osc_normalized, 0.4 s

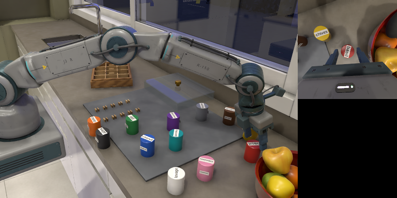R 655 -480 77, 30 -7 -95, -23 -97 0, 58. Base. Camera 12 -847 563, 49 74 -46, 83 -56 0

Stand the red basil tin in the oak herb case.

[-0.001, 0.005, -0.112, 0.000, 0.000, 0.000, -0.06, 0.000, 0.000, 0.000]
